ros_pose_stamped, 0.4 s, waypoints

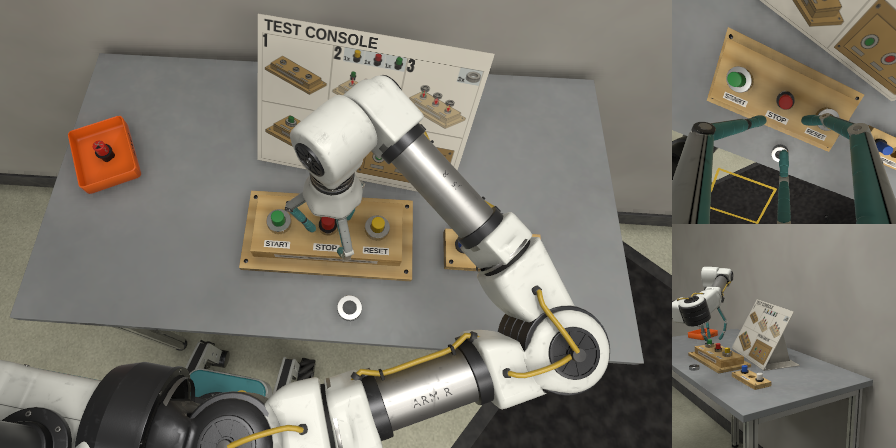R 399 -256 128, 0 0 -100, 1 -100 0, 62, tips 0 -37 199, 32 19 200, -32 19 199. Base. Camera 116 -313 871, 37 7 -93, 17 -98 0
pose: {position: {x: 0.3991, y: -0.2559, z: 0.1278}, orientation: {x: -1.000, y: -0.003, z: -0.001, w: 0.000}}
gripper: {position: 0.0615}
thumb: {thumb_x: 0.0000, thumb_y: -0.0373, thumb_z: 0.1993}
index: {index_x: 0.0320, index_y: 0.0187, index_z: 0.1997}
middle: {middle_x: -0.0321, middle_y: 0.0185, middle_z: 0.1991}
base: {forward: 0.0000, left: 0.0000, turn_left: 0.000}

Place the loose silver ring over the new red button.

pose: {position: {x: 0.3302, y: -0.2876, z: 0.1193}, orientation: {x: -0.965, y: -0.262, z: -0.001, w: 0.001}}
thumb: {thumb_x: 0.0000, thumb_y: -0.0369, thumb_z: 0.1993}
index: {index_x: 0.0323, index_y: 0.0186, index_z: 0.1997}
middle: {middle_x: -0.0323, middle_y: 0.0186, middle_z: 0.1991}
base: {forward: -0.0001, left: 0.0000, turn_left: 0.000}
